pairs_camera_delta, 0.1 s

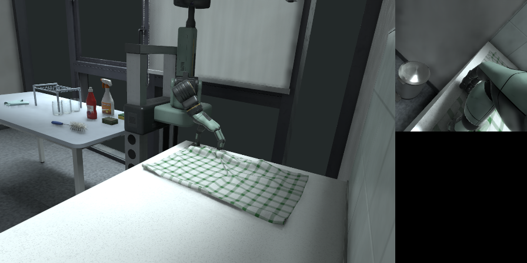R 42 57 1038, -8 95 29, 95 16 -27, 66, tips 13 7 124, 21 88 126, 4 88 125, -13 89 122. Camera 1292, 7 -95 -30

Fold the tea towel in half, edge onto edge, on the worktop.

position x=-2 y=+2 z=+5 rotation rx=-0.3 ry=+3.8 rz=+1.2 grip=+12 thumb thumb_x=+4 thumb_y=-10 thumb_z=+0 index index_x=+0 index_y=+3 index_z=+0 middle middle_x=+0 middle_y=+6 middle_z=+1 ring ring_x=+0 ring_y=+3 ring_z=+0
